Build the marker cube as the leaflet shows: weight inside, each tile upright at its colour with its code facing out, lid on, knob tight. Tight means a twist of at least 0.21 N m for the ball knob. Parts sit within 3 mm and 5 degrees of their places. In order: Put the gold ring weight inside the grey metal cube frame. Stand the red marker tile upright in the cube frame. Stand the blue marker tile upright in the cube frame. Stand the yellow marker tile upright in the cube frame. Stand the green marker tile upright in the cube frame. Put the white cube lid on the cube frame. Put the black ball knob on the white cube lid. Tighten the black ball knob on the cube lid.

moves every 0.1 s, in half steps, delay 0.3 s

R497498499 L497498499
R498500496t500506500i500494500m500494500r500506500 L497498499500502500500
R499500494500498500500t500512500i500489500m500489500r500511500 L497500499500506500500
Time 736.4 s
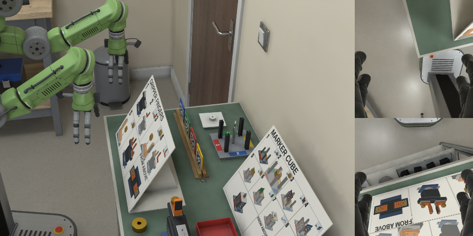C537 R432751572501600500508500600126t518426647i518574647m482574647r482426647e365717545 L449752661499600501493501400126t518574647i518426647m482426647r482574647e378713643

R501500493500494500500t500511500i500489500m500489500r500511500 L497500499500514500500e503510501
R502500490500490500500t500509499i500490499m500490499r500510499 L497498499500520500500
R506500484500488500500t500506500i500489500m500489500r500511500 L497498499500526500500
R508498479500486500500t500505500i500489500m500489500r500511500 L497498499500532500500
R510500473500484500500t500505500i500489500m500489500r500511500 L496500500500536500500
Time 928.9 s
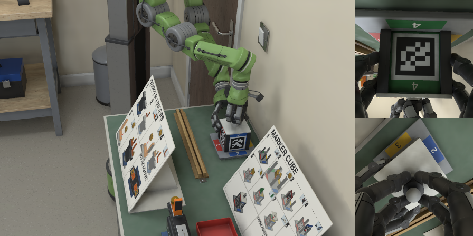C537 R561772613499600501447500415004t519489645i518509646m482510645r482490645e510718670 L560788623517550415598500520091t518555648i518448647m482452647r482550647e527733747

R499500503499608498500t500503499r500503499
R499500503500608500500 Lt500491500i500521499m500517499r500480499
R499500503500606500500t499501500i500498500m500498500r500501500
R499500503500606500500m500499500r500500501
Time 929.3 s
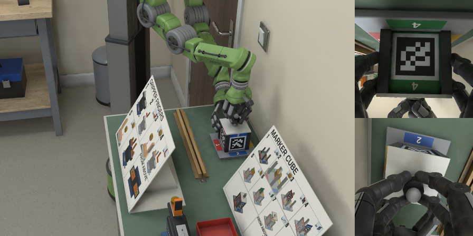C537 R561772614500600501403500476003t519490646i518509645m482510646r482491645e510721670 L560788623517550415598500520091t518555648i518448647m482452647r482550647e527733746

R499500503500606500500t499500500i500499500r500499501 Li500519499m500516499
R499500503500608500500m500499500 Lt500492501r500482500
R499500503500608500500i499500500m499500500r500499500 Li500518500m500514500
R499500503500606500500t500499500r500498500 Lt500493501i500517500r500483500
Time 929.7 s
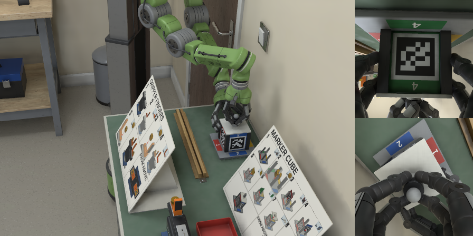C537 R562772614500600501414500551004t519490646i518509646m482510646r482491646e510724670 L560788623517550415598500520091t518555647i518448647m482452647r482550647e527733746

R499500503500606500500 Li500518500r500482500
R499500503500608500500r500498501 Lt500491500i500520499m500516499r500480499
R498500501500608500500i500501500 Li500521499m500517499r500479499
R498500501500606500500 Lt500490500
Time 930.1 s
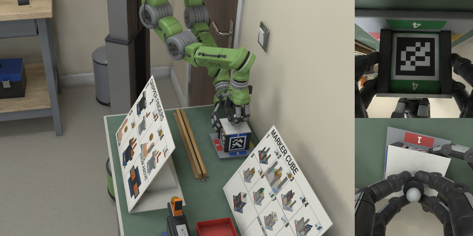C537 R562773614501600500475500597005t519489646i518509646m482510646r482490645e510727669 L560788623517550415598500520091t518555648i518448647m482452647r482551647e527733747

R498500501500606500500 Lt500491500
R499500503500606500500 Lt500492501i500519500m500516500r500481500
R499500503500606500500m500501500 Li500518500m500515500r500482500
R499500503500606500500 Lt500493501m500514500r500483500
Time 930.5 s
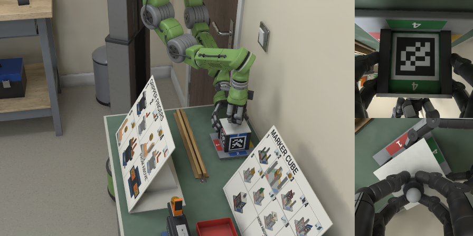C537 R562773614501600500551500586006t519488646i518510646m482511646r482489646e511730669 L560788623517550415598500520091t518555647i518448647m482452647r482550647e527733747

R499498503500608500500 Lt500492501r500481500
R499498503500608500500m500499500 Lt500491500i500520499m500517499r500480499
R499498503500606500500r500501500 Lt500490500i500521499r500479499
R499498503500606500500t500501500i500499500 Li500522499m500518498
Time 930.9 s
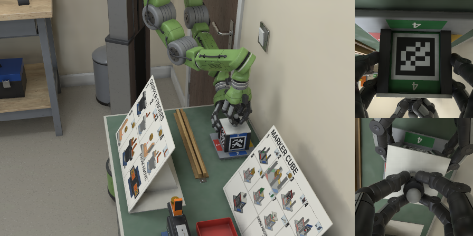C537 R562773614500600499597500525006t519488646i518510646m482512646r482489646e511732668 L560788623517550415598500520091t518555648i518448647m482452647r482551647e527733747

R499500503500606500500 Li500521500m500517499
R497500503500606500500 Lt500491501i500519500m500516500r500481500
R499498503499606498500i500500501 Lt500492501i500518500m500515500r500482500
R499498503499594498500 Lt500493501m500514500
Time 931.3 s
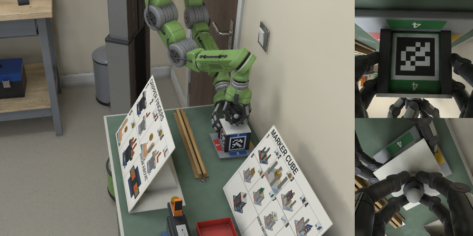C537 R562773613499600499586500449005t519488646i518510646m482512646r482489647e512734668 L560788623517550415598500520091t518555647i518448647m482452647r482550647e527733747

R499498503500568500500
R497498503500540500500i500501500 Lt500491500i500520499m500517499r500480499
R499498503500518500500r500499500 Lt500490500i500522499m500518498r500478499
hold
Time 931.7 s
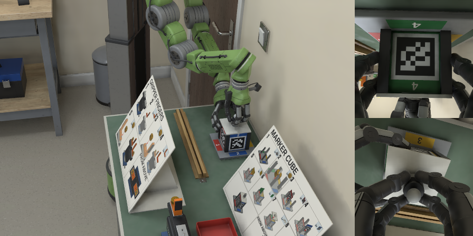C537 R562773613500600499532500405005t519488646i518509646m482512647r482489647e512735667 L560788623517550415598500520091t518555648i518448647m482452647r482551647e527733747

Li500521500m500517499r500479500
Rr500501499 Lt500492501i500519500m500516500r500481500
Rt500499500i500502500m500500499r500500499 Lt500493501i500518500m500514500r500483500
Rt500496500i500506501m500503500r500497500 Li500517500
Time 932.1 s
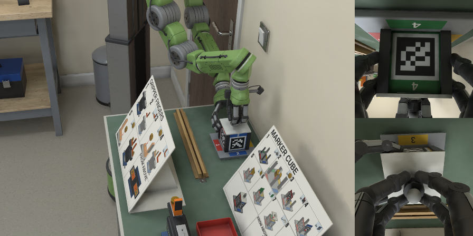C537 R562773613499600500520500402004t519489646i518509646m482512647r482488646e512735667 L560788623517550415598500520091t518555647i518448647m482452647r482550647e527733747

Rt500493500i500510501m500506500r500494500 Lt500492500i500519499m500515499r500482499
Rt500493500i500510501m500507500r500493500 Lt500490500i500521499m500517499r500479499
Rm500505500r500495500 Li500522499m500518499
Li500521499m500517499
Lt500492501i500519500m500516500r500481500
Li500518500m500515500r500482500
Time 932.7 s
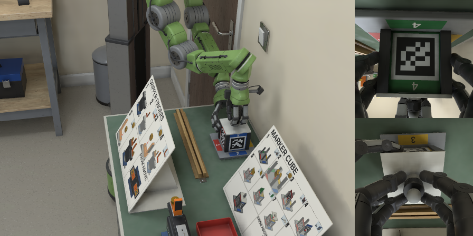C537 R562773613499600500520500402021t519481646i518518647m482518646r482482646e512735667 L560788623517550415598500520091t518555647i518448647m482452647r482550647e527733747

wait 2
R497498503500482500500 Lt500490500i500522499m500518498r500479499
R497498503500460500500
R499498503500432500500
R499496503500408500500
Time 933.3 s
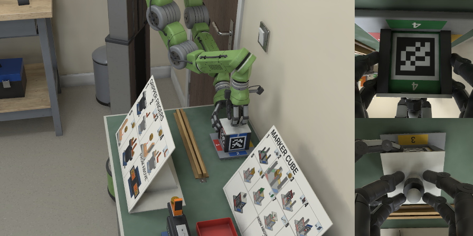C537 R562773613499600500525500403024t519480646i518520647m482520647r482480646e512735667 L560788623517550415598500520091t518555647i518448647m482452647r482550647e527733747

R499496503500398500500 Lt500491501i500519500m500515500r500481500
R498498501500394500500 Lt500492501i500518500m500514500r500482500
R497500503500394500500 Lt500493501i500517500m500513500r500483500
R499498503500394500500 Li500518500m500514500
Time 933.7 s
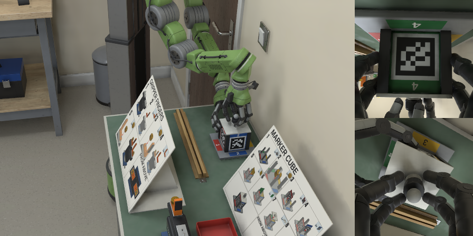C537 R562773613500600500576500435024t519480646i518520647m482520647r482480646e512734668 L560788623517550415598500520091t518555647i518448647m482452647r482550647e527733747

R499496503500394500500 Lt500491500i500520499m500516499r500481499
R499496503500394500500 Li500521499m500517499r500480499
R499498503500394500500 Lt500490500m500518499r500479499
R499498503499394498500 Lm500517499r500480499
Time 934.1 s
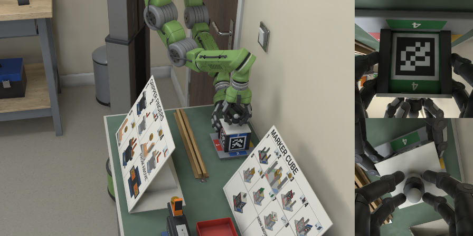C537 R562773613500600500600500507024t519480646i518520647m482520647r482480646e512732668 L560788623517550415598500520091t518555647i518448647m482452647r482550647e527733747

R499496503499396498500 Lt500492501i500519500m500516500r500482500
R497498503498394501500 Li500518500m500515500
R499498503498394501500 Lt500493501i500517500m500514500r500483500
R499498503500394500500 Lt500492501i500519500r500482500
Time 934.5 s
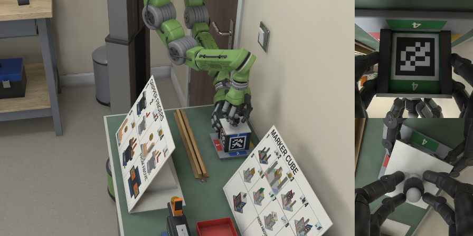C537 R562773614501600500566499575024t519480646i518520647m482520647r482480646e511730668 L560788623517550415598500520091t518555647i518448647m482452647r482550647e527733747

R499498503500394500500 Lt500490500i500521499m500517499r500480499
R497498503500394500500e496480502 Li500522499m500518499r500479499e501500497
R499498503500394500500 Lr500478499
R499498503500396500500 Lt500490501i500521499r500479499
